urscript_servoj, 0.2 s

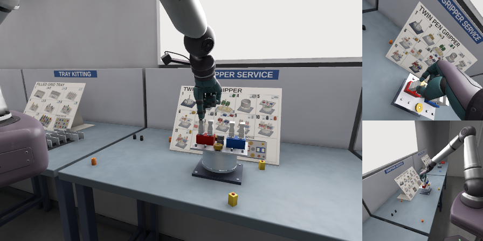R joints 55 38 41 103 2 18 -45, 561 -133 187, 0 0 -100, 96 28 0, 4, tips 15 33 124, 16 60 125, 6 43 72, -10 42 61, -21 39 57. Torso joints 785. Base. Camera 38 -441 311, 78 59 -23, 60 -80 1
servoj([0.9666, 0.6673, 0.7133, 1.7912, 0.0354, 0.3192, -0.7940])
rq_move(246)
set_thumb([0.015, 0.033, 0.124])
set_index([0.016, 0.060, 0.125])
set_middle([0.006, 0.043, 0.072])
set_ring([-0.010, 0.042, 0.061])
set_little([-0.021, 0.039, 0.057])
set_torso([0.785])
set_base([0.000, 0.000, 0.0000])

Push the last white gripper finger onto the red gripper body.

servoj([0.9678, 0.6657, 0.7151, 1.7923, 0.0360, 0.3186, -0.7944])
rq_move(213)
set_thumb([0.015, 0.026, 0.124])
set_index([0.015, 0.068, 0.125])
set_middle([0.006, 0.043, 0.073])
set_ring([-0.010, 0.042, 0.063])
set_little([-0.021, 0.040, 0.058])
set_base([0.000, 0.000, -0.0002])
